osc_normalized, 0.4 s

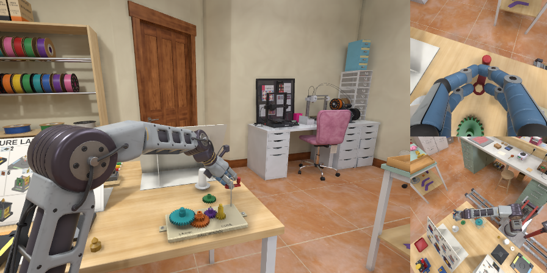R 741 -527 62, 26 -60 -76, -92 -38 -1, 0, tips 18 -5 146, 18 4 146, -18 17 146, -18 -16 146. Camera 31 -253 424, 95 -23 -22, -24 -97 -2

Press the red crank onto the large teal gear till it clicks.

[-0.207, 0.475, 0.209, -0.005, 0.004, -0.119, 1.00, 0.000, 0.000, 0.000, 0.000, 0.000, 0.000, 0.000, 0.000, 0.000, 0.000, 0.000, 0.000]
